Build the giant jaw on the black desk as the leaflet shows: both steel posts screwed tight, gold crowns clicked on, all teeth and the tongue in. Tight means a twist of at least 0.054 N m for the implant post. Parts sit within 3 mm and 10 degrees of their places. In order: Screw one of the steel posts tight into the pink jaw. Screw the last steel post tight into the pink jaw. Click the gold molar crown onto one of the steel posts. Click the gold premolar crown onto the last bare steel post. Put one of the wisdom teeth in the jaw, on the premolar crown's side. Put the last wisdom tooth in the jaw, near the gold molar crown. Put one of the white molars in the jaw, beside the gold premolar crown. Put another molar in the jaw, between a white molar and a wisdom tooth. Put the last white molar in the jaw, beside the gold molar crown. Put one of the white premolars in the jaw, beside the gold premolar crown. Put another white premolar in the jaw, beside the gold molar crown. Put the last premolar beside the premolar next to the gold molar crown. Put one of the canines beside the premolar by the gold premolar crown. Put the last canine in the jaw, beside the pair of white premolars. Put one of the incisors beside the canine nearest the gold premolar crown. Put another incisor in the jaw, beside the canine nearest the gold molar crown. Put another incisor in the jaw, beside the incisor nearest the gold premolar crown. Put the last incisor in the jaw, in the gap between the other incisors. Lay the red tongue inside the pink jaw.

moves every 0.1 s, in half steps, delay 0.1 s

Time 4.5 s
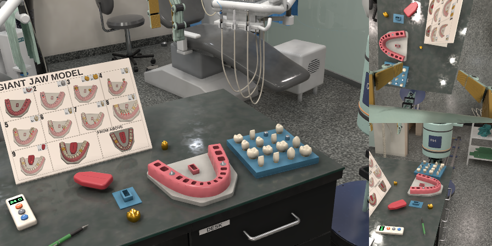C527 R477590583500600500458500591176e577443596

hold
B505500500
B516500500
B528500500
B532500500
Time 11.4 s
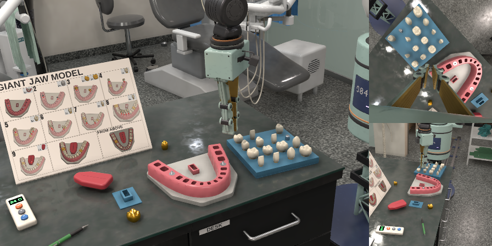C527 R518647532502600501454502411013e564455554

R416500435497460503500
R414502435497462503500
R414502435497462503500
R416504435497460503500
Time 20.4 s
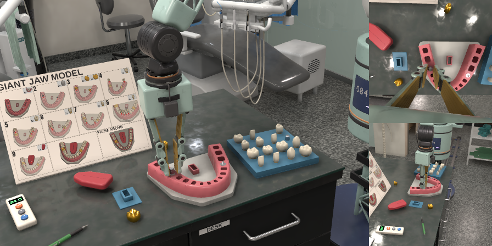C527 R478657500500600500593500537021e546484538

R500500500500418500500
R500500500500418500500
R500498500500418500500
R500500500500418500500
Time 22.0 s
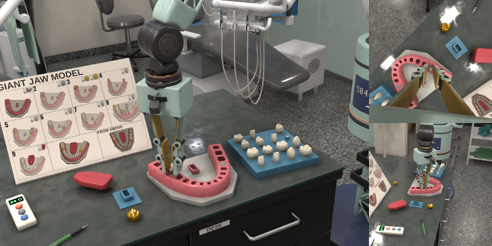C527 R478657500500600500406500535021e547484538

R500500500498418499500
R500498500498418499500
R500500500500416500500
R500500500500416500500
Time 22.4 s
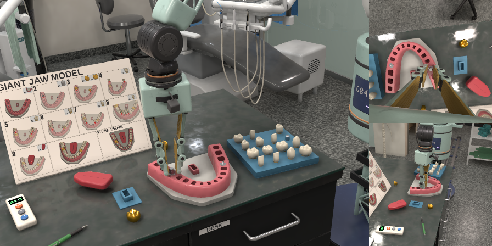C527 R478657500500600500403500475021e546484538

R500500500500418500500
R500500500500418500500
R500500500500418500500
R500500500500416500500
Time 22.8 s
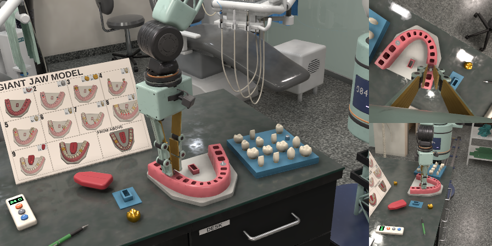C527 R478657500500600500434500425021e546484538

R500500500500416500500
R500498500500418500500
R500500500500430500500
R500500500500460500500
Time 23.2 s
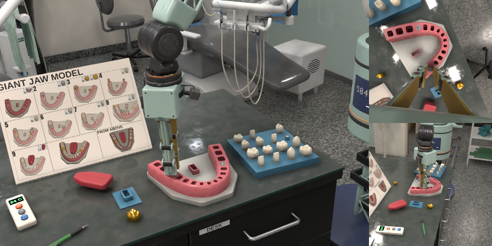C527 R478657500500600500488500401021e547484538

hold
hold
R500500500500502500488
hold
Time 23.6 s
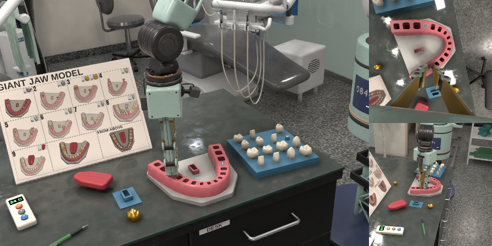C527 R478657500500600500499500400021e547484538

hold
hold
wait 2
R500500500500502500500
R500500500500526500490
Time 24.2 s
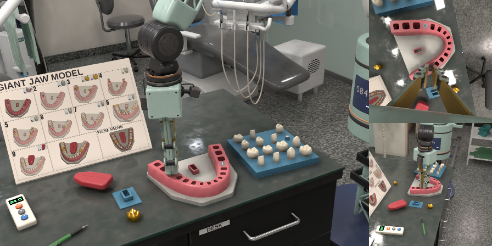C527 R478657500500600500499500400012e547484538

R500500500500558500500
R500500500500578500500
R500500500500584500500
R499500502500584500500
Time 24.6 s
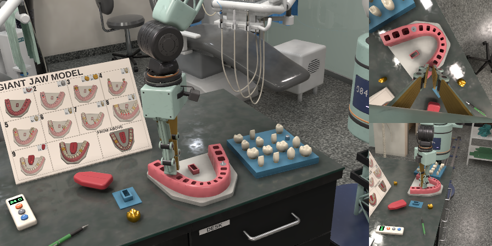C527 R478657500500600500465500406012e547484538

R499500502500584500500
R499500502500582500500
R499500502500582500500
R501500502500584500500
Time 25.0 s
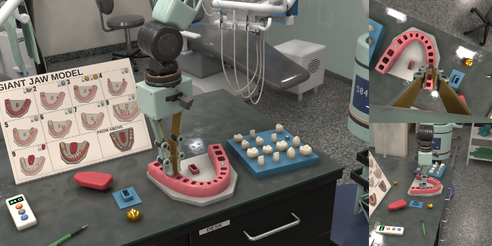C527 R478657500500600500418500443012e546484538

R501500502500584500500
R501500502500584500500
R501500502500584500500
R501500502501582498500
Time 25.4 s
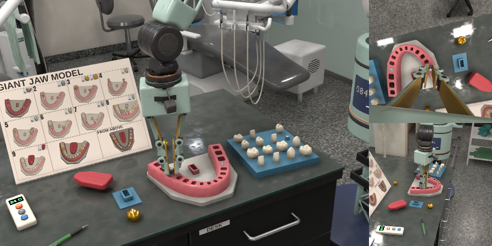C527 R478657500500600500400500500012e546484538

R501500502501582498500
R501500502501582498500
R501500502502584501500
R503500503502584501500
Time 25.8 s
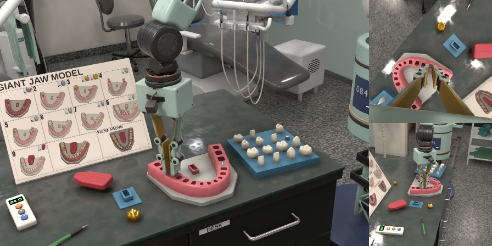C527 R478657500500600500418500557012e546484538

R504500501500582500500
R504500501501582498500
R504500501501584498500
R504500501501584498500
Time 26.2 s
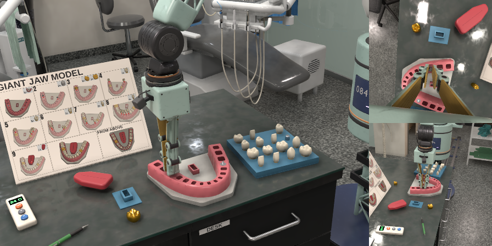C527 R478657500499600500464500593012e547484538

R504500501500584500500
R504500501501582498500
R504500501498582499500
R504500501498584499500
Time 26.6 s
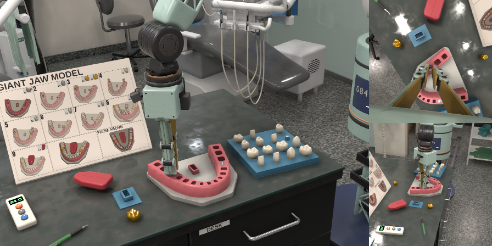C527 R478657500499600500524500597012e547484538

R502500501501584498500
R502500499501582498500
R502500499501582498500
R502502499500584500500
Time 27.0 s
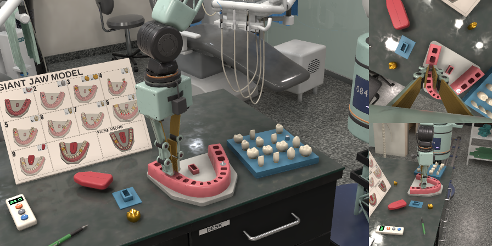C527 R478657500500600500575500566012e546484538

R502502499500584500500
R502502499500582500500
R502502499498582499500
R502502499498584499500
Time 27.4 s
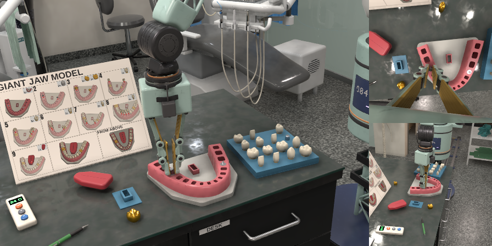C527 R478657500500600501599500512012e546484538

R502502499500584500500
R501502498501582498500
R501502498500582500500
R501502498498568499500
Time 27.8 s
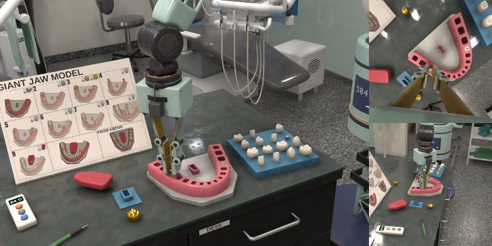C527 R478657500500600501588500453012e546484538

R501502498500536500500
R500502500500510500500
hold
hold
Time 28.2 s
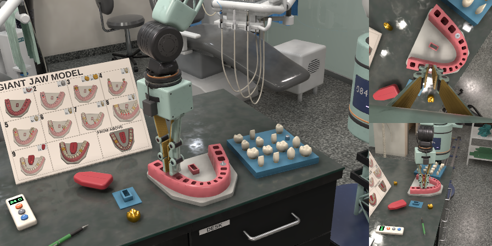C527 R478657500500600501570500428012e546484538

R501502498500500500514
R500502500500500500509
hold
R500500500
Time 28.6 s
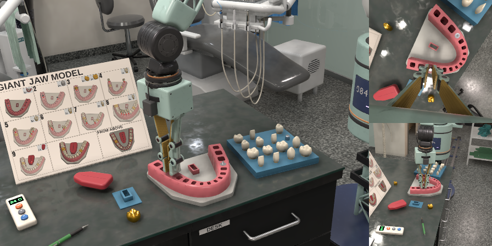C527 R478657500500600500569500428016e546484538

R500498500500484500500
R500498500500452500500
R500500500500426500500
R500500500498416499500
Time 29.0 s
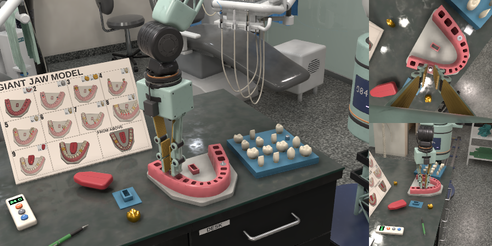C527 R478657500500600500579500439021e546484538

R500500500498416499500
R500500500500418500500
R501500498500418500500
R500500500500416500500
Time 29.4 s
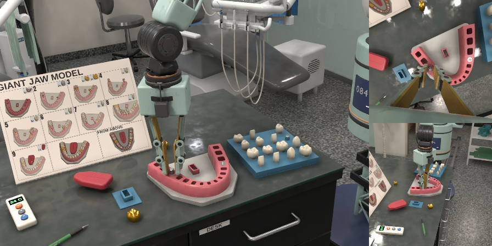C527 R478657500500600500600500495021e546484538

R499500502500416500500
R500500500500416500500
R500500500500416500500
R500500500500418500500
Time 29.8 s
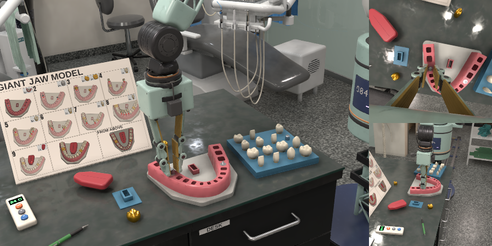C527 R478657500500600500585500553021e546484538

R500500500500418500500
R500500500500418500500
R500500500500416500500
R500500500500416500500
